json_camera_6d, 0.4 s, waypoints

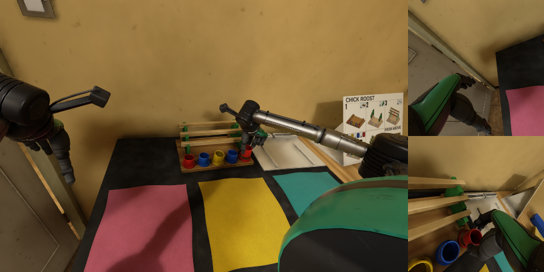R 174 49 719, -9 82 56, 68 -36 64, 33, tips 15 21 125, 24 69 125, 6 69 126, -10 43 56, -22 42 51. L -305 57 396, -8 82 56, 61 49 -62, 96, tips 15 12 123, 21 -106 124, 4 -106 125, -13 -107 122, -28 -104 102. Base. Head -38 28. Camera 1302, 8 -82 -56
{"right": {"position": [0.174, 0.049, 0.719], "rotation": [-0.724, -0.440, 0.531, 0.684, -0.357, 0.637], "gripper": 0.033, "thumb": [0.015, 0.021, 0.125], "index": [0.024, 0.069, 0.125], "middle": [0.006, 0.069, 0.126], "ring": [-0.010, 0.043, 0.056], "little": [-0.022, 0.042, 0.051]}, "left": {"position": [-0.305, 0.057, 0.396], "rotation": [0.789, -0.289, 0.542, 0.609, 0.489, -0.625], "gripper": 0.096, "thumb": [0.015, 0.012, 0.123], "index": [0.021, -0.106, 0.124], "middle": [0.004, -0.106, 0.125], "ring": [-0.013, -0.107, 0.122], "little": [-0.028, -0.104, 0.102]}, "base": [0.000, 0.000, 0.000], "head": [-0.662, 0.490]}

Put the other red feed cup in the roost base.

{"right": {"position": [0.174, 0.056, 0.729], "rotation": [-0.726, -0.440, 0.529, 0.682, -0.362, 0.635], "gripper": 0.019, "thumb": [0.016, 0.032, 0.123], "index": [0.023, 0.064, 0.124], "middle": [0.006, 0.064, 0.124], "ring": [-0.011, 0.042, 0.057], "little": [-0.021, 0.041, 0.052]}, "left": {"position": [-0.305, 0.057, 0.395], "rotation": [0.789, -0.290, 0.542, 0.609, 0.490, -0.624], "gripper": 0.096, "thumb": [0.015, 0.012, 0.123], "index": [0.021, -0.106, 0.124], "middle": [0.004, -0.106, 0.125], "ring": [-0.013, -0.107, 0.122], "little": [-0.028, -0.104, 0.102]}, "base": [0.000, 0.000, 0.000], "head": [-0.662, 0.490]}
